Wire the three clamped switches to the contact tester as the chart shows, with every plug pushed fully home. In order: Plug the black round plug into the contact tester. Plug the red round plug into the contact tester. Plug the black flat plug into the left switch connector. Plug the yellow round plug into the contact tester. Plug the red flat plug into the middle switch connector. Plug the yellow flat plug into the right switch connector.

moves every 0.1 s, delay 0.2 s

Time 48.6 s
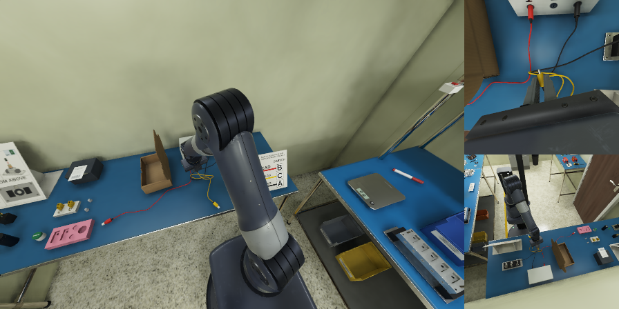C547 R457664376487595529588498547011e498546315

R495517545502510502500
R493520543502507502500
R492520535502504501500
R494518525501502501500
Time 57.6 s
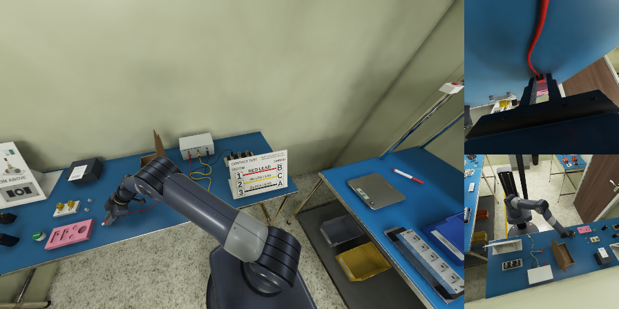C547 R360684315440567457558500418023e454590310

hold
R502501499500500500500
hold
hold
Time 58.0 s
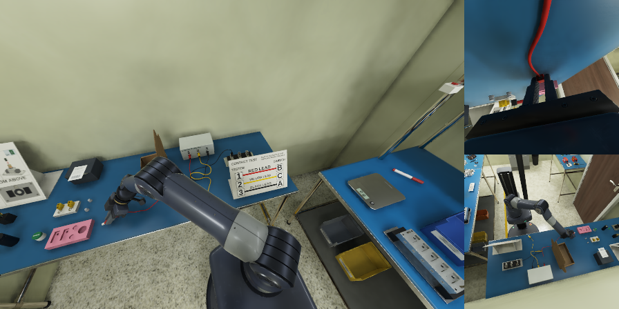C547 R360684315440567457558500419013e453590310

hold
R503497498501499500500
R507492498503498501500
R512484498507496503500
R517480499512493504500
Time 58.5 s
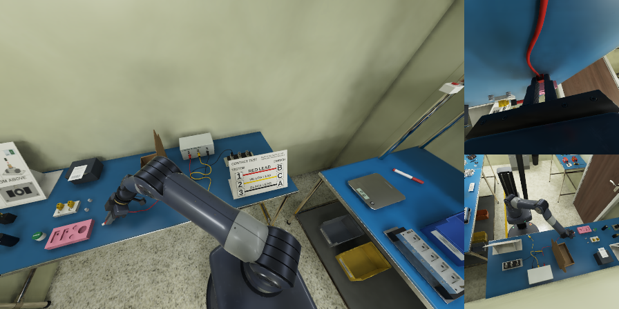C547 R362683314440567457559502420013e454588310

R523481500518490505500
R527484501522488505500
R530485501524487505500
R532487502525486505500
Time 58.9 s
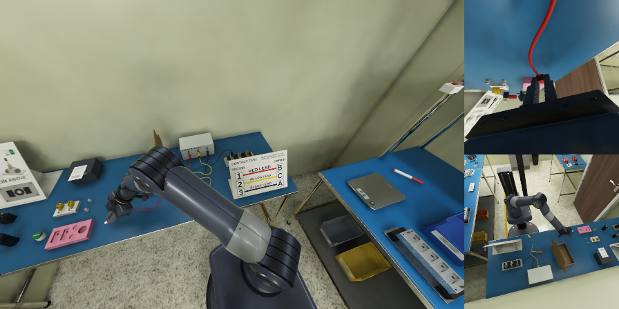C547 R371675314440573467569526432013e460573306

R536489504525485504500
R540489506524483503500
R542489509523482503500
R543490511522482503500
